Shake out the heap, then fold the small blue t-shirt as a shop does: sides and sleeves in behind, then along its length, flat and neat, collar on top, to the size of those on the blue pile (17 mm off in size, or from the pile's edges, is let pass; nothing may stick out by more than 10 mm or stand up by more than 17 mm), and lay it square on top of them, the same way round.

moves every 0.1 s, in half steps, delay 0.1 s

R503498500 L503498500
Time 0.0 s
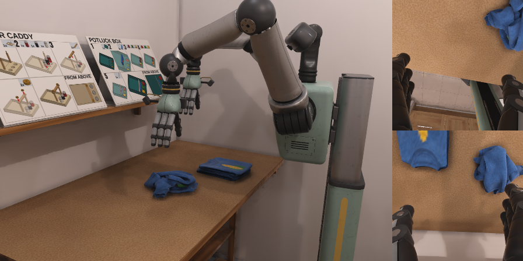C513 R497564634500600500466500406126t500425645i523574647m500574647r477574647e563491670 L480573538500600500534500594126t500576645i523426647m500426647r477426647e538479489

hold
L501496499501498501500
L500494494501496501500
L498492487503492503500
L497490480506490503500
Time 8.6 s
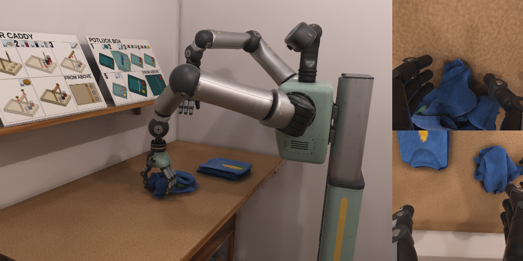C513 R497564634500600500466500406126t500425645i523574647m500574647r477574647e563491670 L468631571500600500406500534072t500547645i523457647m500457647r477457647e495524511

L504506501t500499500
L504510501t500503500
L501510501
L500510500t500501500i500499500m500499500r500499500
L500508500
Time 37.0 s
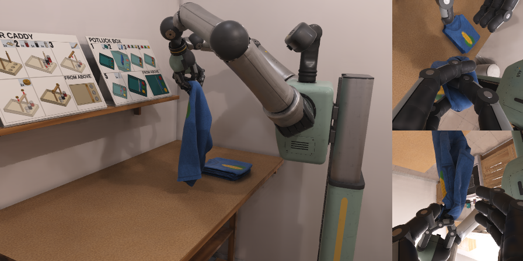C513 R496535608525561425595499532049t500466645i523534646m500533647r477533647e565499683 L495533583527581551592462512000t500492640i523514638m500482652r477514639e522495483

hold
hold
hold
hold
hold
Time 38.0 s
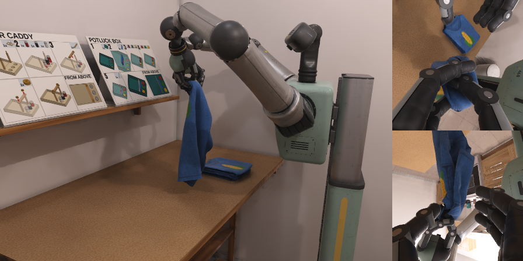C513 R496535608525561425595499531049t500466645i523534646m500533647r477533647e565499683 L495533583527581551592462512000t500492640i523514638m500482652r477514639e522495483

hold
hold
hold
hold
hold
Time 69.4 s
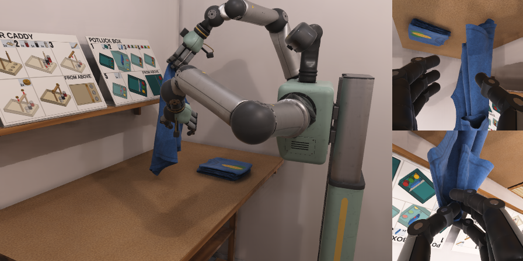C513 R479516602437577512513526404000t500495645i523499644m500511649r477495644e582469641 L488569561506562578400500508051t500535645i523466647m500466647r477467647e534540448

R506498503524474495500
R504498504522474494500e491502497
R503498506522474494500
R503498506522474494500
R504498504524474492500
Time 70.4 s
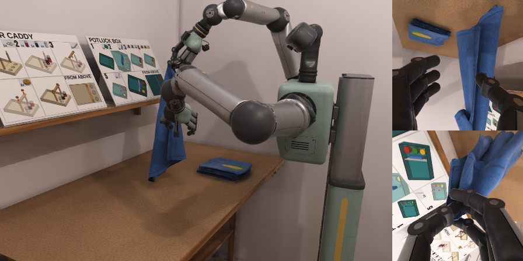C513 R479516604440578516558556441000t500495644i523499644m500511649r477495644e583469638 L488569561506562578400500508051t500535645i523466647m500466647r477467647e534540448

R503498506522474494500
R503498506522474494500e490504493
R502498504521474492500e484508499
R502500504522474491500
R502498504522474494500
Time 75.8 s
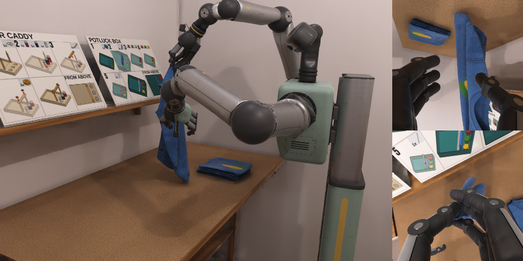C513 R478516609446579529569522569000t500496644i523499644m500511649r477495644e583469627 L488569561507562578400500508051t500535645i523466647m500466647r477467647e534540448

R508498500499478501500e495502550 L492514509511506497500
R508498500499478499500 L492516509511506497500
R510498498499476499500 L493514507513508498500
R510498498500476500500e497504544 L492514506513508498500i500501500m500501500r500501500
R510498498500478500500e489508547 L493514507513508498500
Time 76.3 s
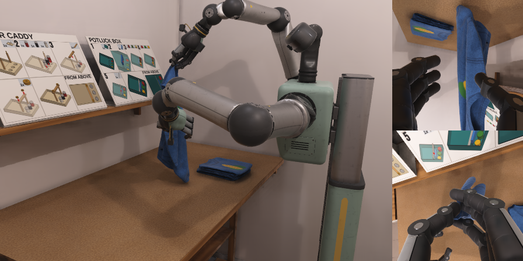C513 R480516608441579517554523581000t500496644i523499644m500511649r477495644e584468639 L485573563514553584401502515050t500534645i523467647m500467647r477467647e533541448

R508500500500478500500 L492516509513508498500
R507498498500476500500 L492516509511506497500
R511498497500476500500 L495514509511506497500t500499500m500501500r500501500
R511496497499476501500 L493514507513508498500
R511498497499476501500 L493514507513508498500
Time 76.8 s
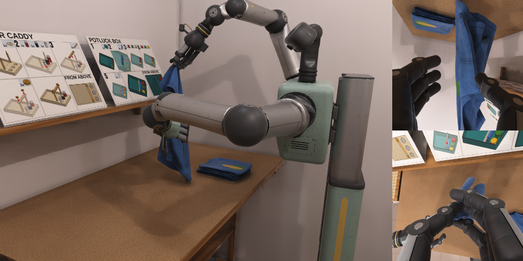C513 R481516606439579504534522591000t500496644i523499644m500511649r477495644e585470651 L483577565521543588403503522049t500534645i523468647m500468647r477467647e530542450

R508498500500476500500 L490514507511508497500
R508498500500476500500 L492516509511508497500t500499500i500501500r500501500
R508498500499478499500 L492516509513508498500
R510498498499478499500 L493516507513506498500
R510498498500476500500 L493514507511506497500t500499500
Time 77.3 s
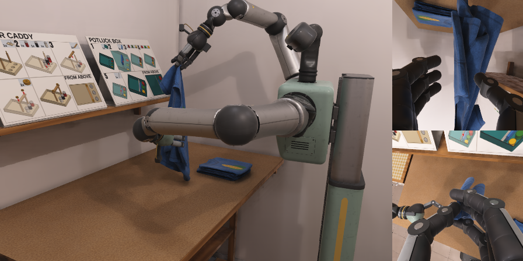C513 R483516605440579490513523596000t500496644i523499644m500511649r477495644e586472660 L480582567529532590405502530047t500533645i523468647m500468647r477468647e525543453

R510498498500478500500 L493512507511506497500i500501500m500501500r500501500
R508498500499480501500 L495512506510506498500
R507498498500484500500 L496510504508506500500
R506498500500488500500 L499506504506504500500
R506498500
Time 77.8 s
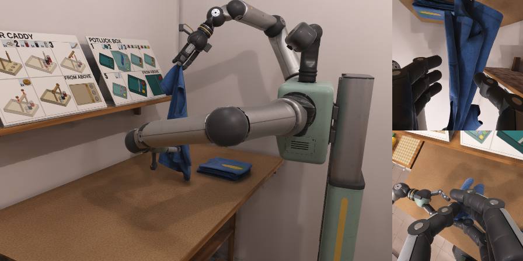C513 R484516604442579479496523597000t500496644i523499644m500511649r477495644e586474666 L478585568535523591407501536046t500533645i523469647m500469647r477469647e520545457

hold
hold
hold
hold
hold
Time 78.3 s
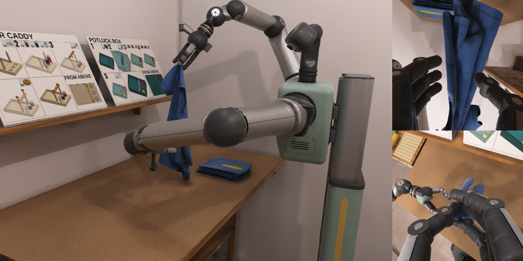C513 R484516604443579477492523597000t500496644i523499644m500511649r477495644e587474667 L477586569536522591407501537046t500533645i523469647m500469647r477469647e520545457

hold
hold
hold
hold
hold
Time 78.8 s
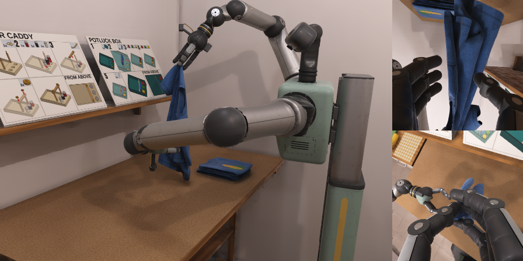C513 R484516604443579477492523597000t500496644i523499644m500511649r477495644e586474667 L477586569536522591407501537046t500533645i523469647m500469647r477469647e520545457

hold
hold
hold
hold
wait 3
L510500510t500498500i500501500m500501500r500501500
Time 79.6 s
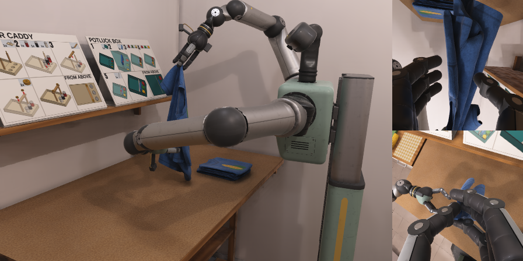C513 R484516604443579477492523597000t500496644i523499644m500511649r477495644e586474667 L477586569536522591407501537046t500533645i523469647m500469647r477469647e520545457

L519500518t500495499i500502499m500502499r500502499
L528502526t500498500i500502500m500502500r500502500
L531504532t500497499i500502500r500502500e493496510
L529506536t500489497i500506499m500506499r500506499
L527504539t500497500i500502500m500502500r500502500
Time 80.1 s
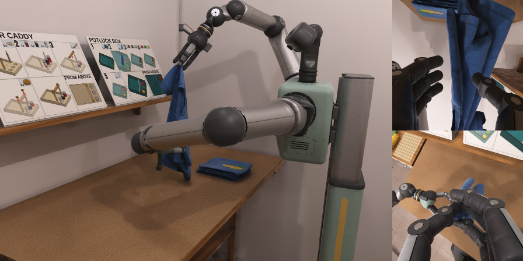C513 R484516604443579477492523597000t500496644i523499644m500511649r477495644e586474667 L483587575536522591407501537041t500529645i523471647m500471647r477472647e519545458

L523506540
L521508542t500496500i500503500m500503500r500503500
L518508539t500501500i500502500m500502500r500502500
L517506535t500497500
L514504526t500502500
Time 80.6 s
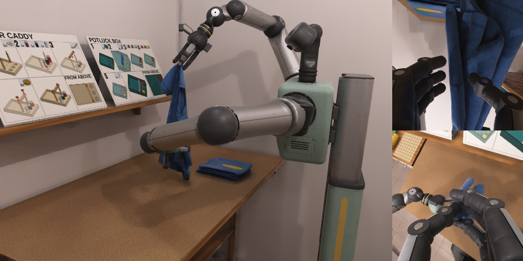C513 R484516604443579477492523597000t500496644i523499644m500511649r477495644e586474667 L488590585536522591407501537032t500525644i523475646m500475646r477475646e515545462

L509502520t500502500
L506500511
hold
hold
hold
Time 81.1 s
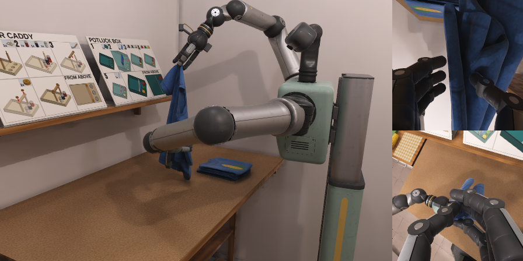C513 R484516604443579477492523597000t500496644i523499644m500511649r477495644e586474667 L489590589536522591407501537033t500526644i523475646m500475646r477476646e513546464

hold
hold
Li500501500r500501500
Lt500496500i500503500m500504500r500503500
Lt500498500i500501500m500501500r500501500
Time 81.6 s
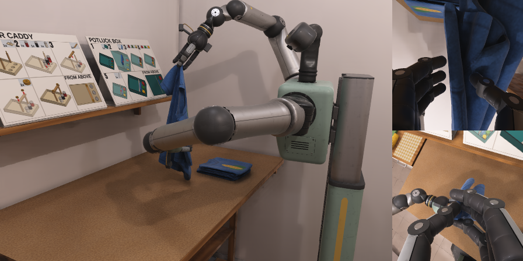C513 R484516604443579477492523597000t500496644i523499644m500511649r477495644e586474667 L489590589536522591407501537033t500526644i523476646m500475646r477476646e513546464

Lt500501500
Lt500499500i500502500m500502500r500502500
Lt500497500i500501500m500501500r500501500
Lt500500501m500500501
Lm500499500
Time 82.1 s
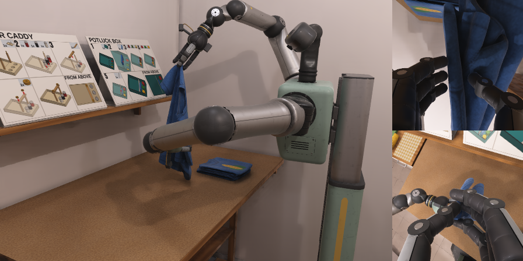C513 R484516604443579477492523597000t500496644i523499644m500511649r477495644e586474667 L489590589536522591407501537028t500524644i523478646m500478646r477478646e513546464

Lt500497500i500502500m500503500r500502500
Lt500499500i500500501m500501500r500500501
Lt500496500i500503500m500504500r500503500
Lt500496499i500502500m500502500r500502500
Lt500499500i500501500m500501500r500501500
Lt500499500
Lt500495499i500503499m500503499r500503499
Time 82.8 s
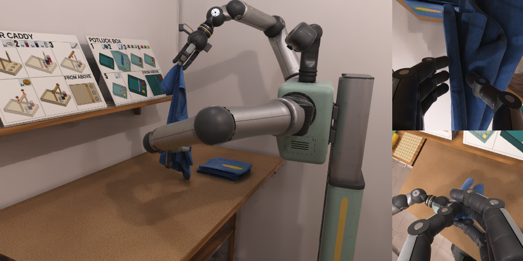C513 R484516604443579477492523597000t500496644i523499644m500511649r477495644e586474667 L489590589536522591407501537023t500521645i523480647m500480647r477480647e513546464

Lt500490496i500506498m500505498r500506498
Lt500488496i500507498m500507498r500507498
hold
Lt500494498i500504499m500504499r500504499
Lt500496499i500503500m500504500r500503500
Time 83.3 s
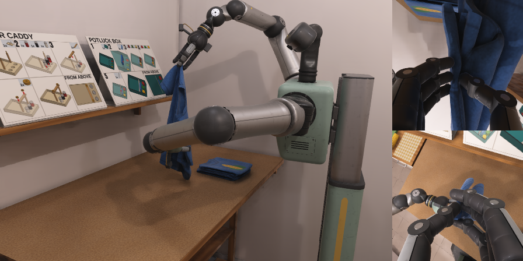C513 R484516604443579477492523597000t500496644i523499644m500511649r477495644e586474667 L489590589536522591407501537006t500510641i523487645m500487645r477487645e513546464

Li500503500r500503500
Lt500497500i500503500m500503500r500503500
Lt500497500i500503500m500503500
Lt500496499m500503499r500503499
Li500502500m500504499
Lt500496499i500502500m500505499r500503500
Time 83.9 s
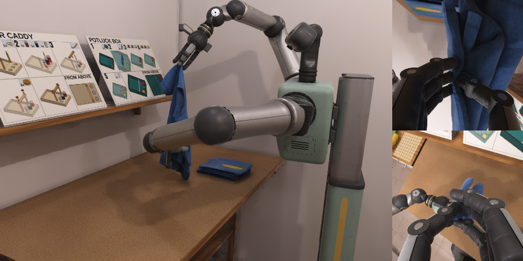C513 R484516604443579477492523597000t500496644i523499644m500511649r477495644e586474667 L489590589536522591407501537000t500507641i523491645m500489645r477491644e513546464

hold
Lt500495498i500502499
Li500502499m500506498r500502500
hold
Lt500495498i500502500
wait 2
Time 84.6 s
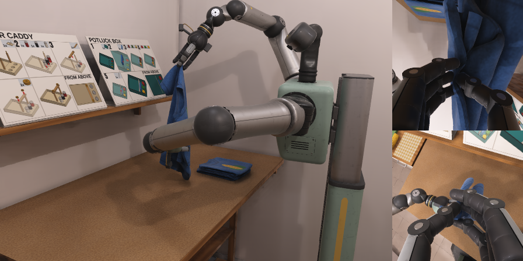C513 R484516604443579477492523597000t500496644i523499644m500511649r477495644e586474667 L489590589536522591407501537000t500506642i523494644m500489646r477495644e513546464

Lt500494498m500507498
Lr500501500
Li500501500
Li500502500m500508498
L503498500r500501500
R504498501497506500500 L497494492497500503500t500493497
R504498501494514500500 L489488479493498507500r500501499
R504500501492522500500 L482480467489496512500m500509497r500501499
R506500500489526500500 L476474456485494516500i500501500r500501500
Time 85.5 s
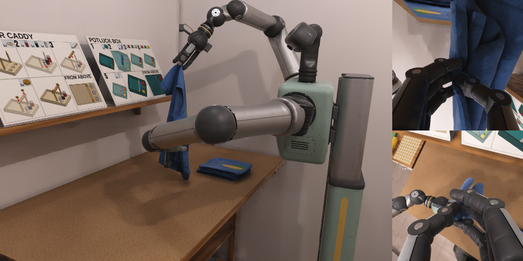C513 R484516604442579478497525597000t500496644i523499644m500511649r477495644e586474667 L488589586535525590407499536000t500506642i523496644m500489647r477496644e515545462

R506500500486528500500 L476474453484494518500
R507500501486530500500 L477476454484496518500r500501500e522474482
R506500503486530500500 L476476456484496518500t500493497e519474488
R506502503489530500500 L475474457484494518500
R506504500487530499500 L477474457482494516500
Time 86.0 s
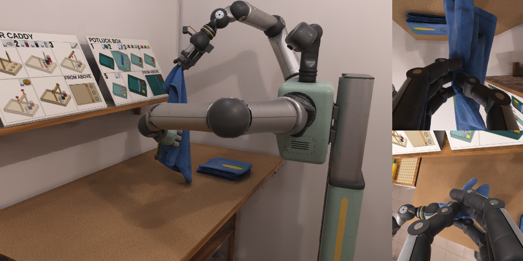C513 R485516604438577484520535592000t500496644i523499644m500511649r477495644e586474666 L481584575526540588406491532000t500506642i523497644m500489647r477497644e522539456

R506502500487530499500 L479472458482496516500t500493497
R507502501489530500500 L482470461484496518500i500501500r500501500
R506502503487528502500 L482470464484494518500
R507504504486530500500 L480468465482494516500
R507506504487530499500 L481468468482496516500t500493497m500511497
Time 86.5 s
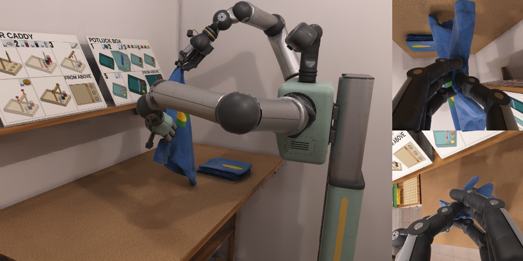C513 R486518604434575494546546576000t500496644i523499644m500511649r477495644e585473662 L473577561512558581407479529000t500505642i523498644m500488647r477498644e527535453

R507506501489530500500e496494477 L482466469484496518500
R507506501489530500500 L483462468484494518500m500511496r500501500
R510504501487528499500 L485460469482494516500i500501500
R509504503486528500500 L486460474482494516500
R507508504486530500500 L487460476482496519500m500511496e503466508
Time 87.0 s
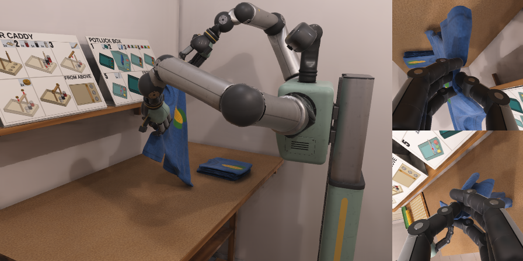C513 R487520605434575504565554554000t500496644i523499644m500511649r477495644e584472658 L468568552498571571409469528000t500505643i523498644m500489648r477498644e528530453

R509510505487530499500 L488462478484496518500t500492497r500501500
R510510504489530500500 L488458481484494518500
R510510501489530500500 L490458485484494518500t500492496
R510510501486530500500e499494475 L491456486484494518500t500491496i500501500m500512496
R511510502486530500500e509490470 L494454486482494516500
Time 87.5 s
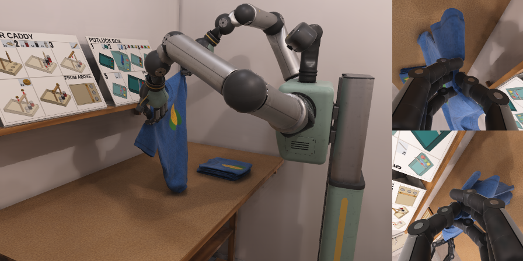C513 R489523605437576513576559526000t500496644i523499644m500511649r477495644e582472653 L463557545483579559414459530000t500505643i523499644m500488648r477499644e529522455

R513510504487530499500e503492473 L495454487482494516500r500501500
R511510502487528499500e494498478 L494454492484494518500i500501499m500513495
R510512504487530499500e498498476 L494454495484494518500r500502499
R510512504487530502500e505494472 L497454497484494518500
R513512504487530502500e501496476 L500452500484494518500
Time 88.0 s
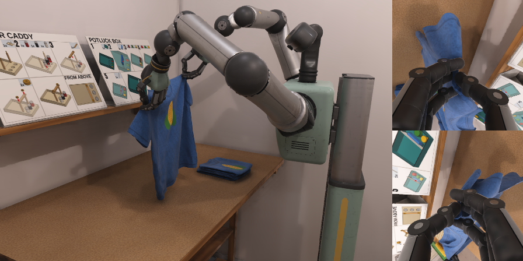C513 R491526606442579520580560497000t500496644i523499644m500511649r477495644e583470646 L460545542467583545419451532000t500504643i523500644m500488648r477499644e530513459

R514512505487528499500e492502485 L504454501484496518500
R511512505487528499500e495500482 L503458503484496518500
R510512507489526500500e502496480 L502464504486494515500r500501500
R509510505492520500500e502498486 L503470503489496512500
R509508503494514500500 L504476501492498509500
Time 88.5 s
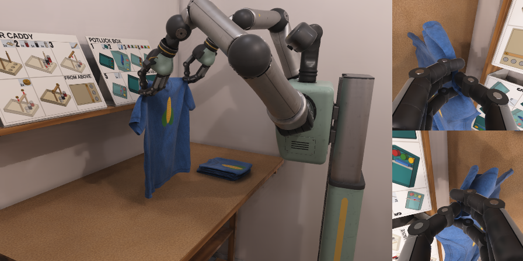C513 R493530607447581525576558471000t500496644i523499644m500511649r477495644e584469641 L459535541454583532425444536000t500504643i523500644m500488648r477500644e532503464

R507502501497508500500 L503486500496498504500
R504500501
hold
hold
hold
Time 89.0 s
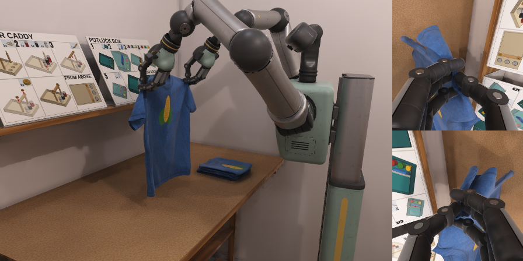C513 R494531607450582527573557462000t500496644i523499644m500511649r477495644e583469640 L459531541449582527427442537000t500504643i523500644m500488648r477500644e533500466

hold
hold
hold
hold
hold
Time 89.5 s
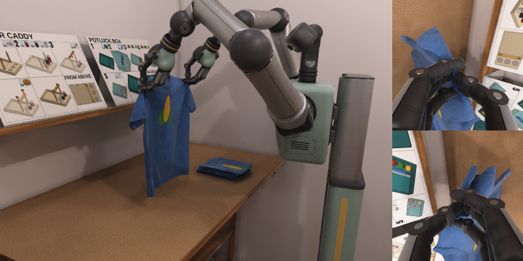C513 R494531607450582527573557462000t500496644i523499644m500511649r477495644e583469640 L459531541449582527427442537000t500504643i523500644m500488648r477500644e533500466

hold
hold
hold
hold
hold
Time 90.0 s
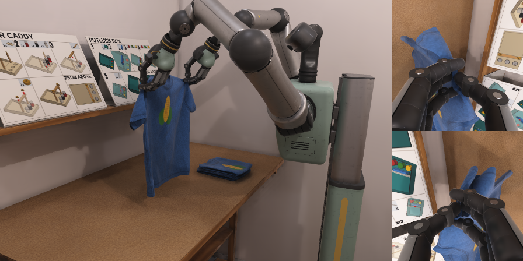C513 R494531607450582527573557462000t500496644i523499644m500511649r477495644e583469640 L459531541449582527427442537000t500504643i523500644m500488648r477500644e533500466

hold
R504490501e499492501 L504490501e501488501
R504476501e499478501 L504476501e501474501
R504460501e499464499 L506458503e500462503
R504448501e500458497 L504448501e499454504
R503446503e500456497 L504446501e499452504
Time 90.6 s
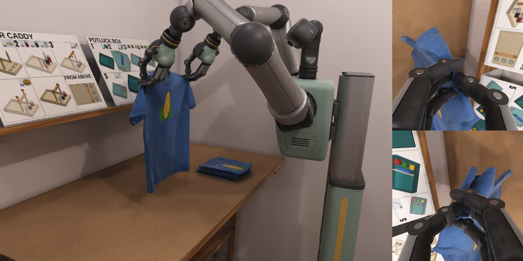C513 R494526607449582527573557462000t500496644i523499644m500511649r477495644e584464640 L459526541449582527427442537000t500504643i523500644m500488648r477500644e533495466

R503454503e499458499 L503452503e497456503
R501454501e499458499 L503454503e497456503
R503458503e497460500 L501458501e499460501
R504466501e496462502 L504466501e499462499
R504482501e494472503 L504482501e497476497
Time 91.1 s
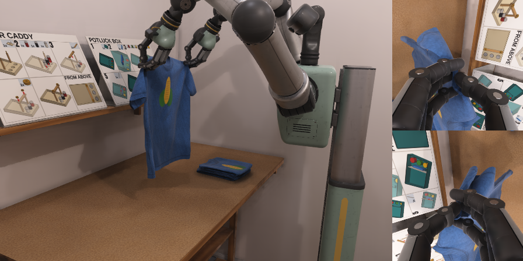C513 R494513607450582527573557462000t500496644i523499644m500511649r477495644e584452640 L459513541449582527427442537000t500504643i523500644m500488648r477500644e533483466

hold
hold
hold
hold
hold
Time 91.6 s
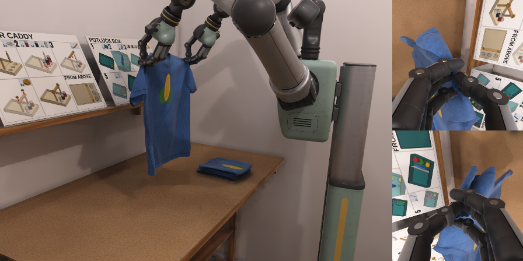C513 R494511607450582527573557462000t500496644i523499644m500511649r477495644e583449640 L459512541449582527427443537000t500504643i523500644m500488648r477500644e533480466

hold
L504496501
hold
hold
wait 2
R479536513502500507500 L481538518503500508500
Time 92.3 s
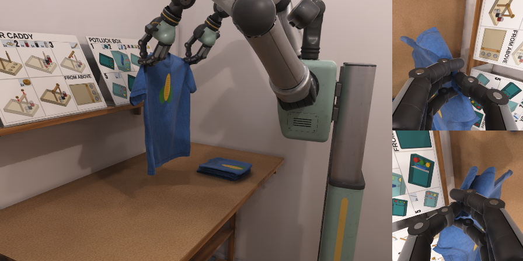C513 R494511607450582527573557462000t500496644i523499644m500511649r477495644e583449640 L459511541449582527427442537000t500504643i523500644m500488648r477500644e533480466

R456576527506500514500 L457578531506500514500
R442594536508500515500 L442594536507500512500
R446584534506500511500 L442586533507500512500
R471550522503500508500 L467552521
R506502503 L504502501
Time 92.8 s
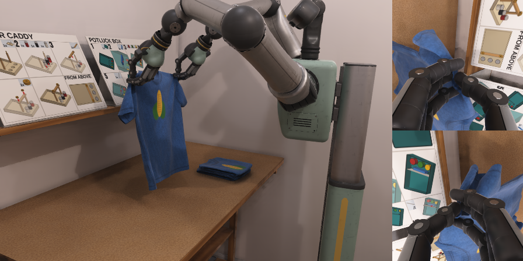C513 R484527613443576531568565465000t500496644i523499644m500511650r477495644e573455643 L449527547443576530432435535000t500504643i523500644m500488648r477500644e526489464

R559426473e549470483 L561426475e535488480
R596372450e584454469 L600376454e557478471
R577404459 L581406463
R521478489 L524476492
R440572532500500497500 L440570532
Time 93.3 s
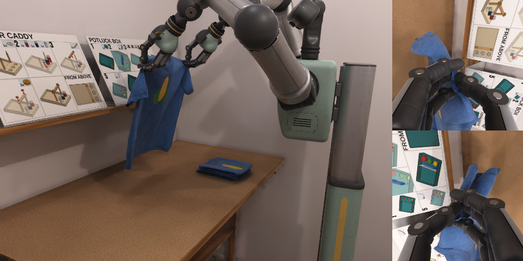C513 R495513607440574531565568465000t500496644i523499644m500511650r477495644e585448640 L461514541440573531435432533000t500504643i523500644m500488648r477500644e534488459

R397628557 L396626553
R424602544 L422598539e462516520
R486524512 L486522509
R568426468e549470486 L570422469
R616368444e585452473 L617366445
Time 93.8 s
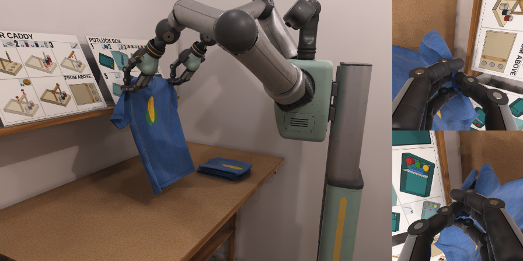C513 R478533615442575531567566465000t500496644i523499644m500511650r477495644e572455643 L444533549442576530433435534000t500504643i523500644m500488648r477500644e527490464

R586404460e557470480 L586402458
R527476489 L527474489
R489544506 L487544505
R493578504 L490580502
R514578494 L512578493
